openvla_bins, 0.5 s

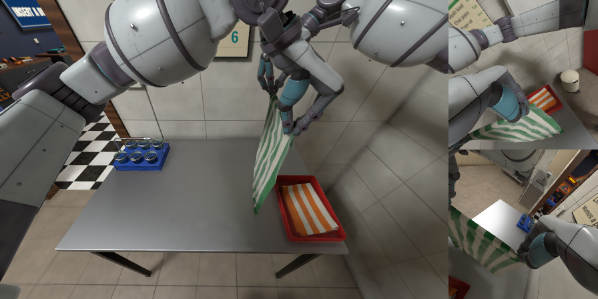R 164 -209 512, 0 73 68, -100 0 1, 0, tips 18 48 153, 30 61 154, 6 64 154. L 165 -51 342, 0 73 68, -100 0 1, 0, tips 22 -42 152, 29 -59 154, 7 -55 151. Base. Head 0 43. Camera 1501, 0 -73 -68

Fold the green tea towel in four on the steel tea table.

97 165 162 128 128 128 0 128 128 128 128 128 128 128 128 128 97 165 162 128 128 128 0 128 128 128 128 128 128 128 128 128 128 128 128 128 128
